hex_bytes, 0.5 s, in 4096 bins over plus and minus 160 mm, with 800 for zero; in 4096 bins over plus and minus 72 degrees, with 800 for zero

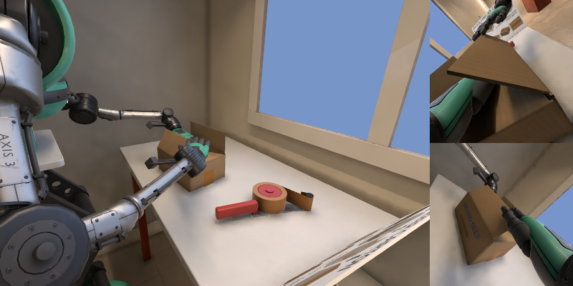R -69 328 657, 4 85 53, -5 -53 85, 30, tips 55 104 75, 27 143 97, 4 155 100, -18 145 97, -40 124 84. L -125 386 852, 19 96 -21, -64 29 72, 29, tips 53 -104 74, 26 -143 97, 4 -153 102, -18 -145 98, -40 -123 85. Base. Camera 435, 0 34 94, 100 -1 0

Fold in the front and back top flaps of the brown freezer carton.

7DB7F886081F82B814B178008008007FA80C7F980481B7D48008008008008008007BBD0A547800800800B378188037FF8008008008007ED7E6800800800800800800800800800
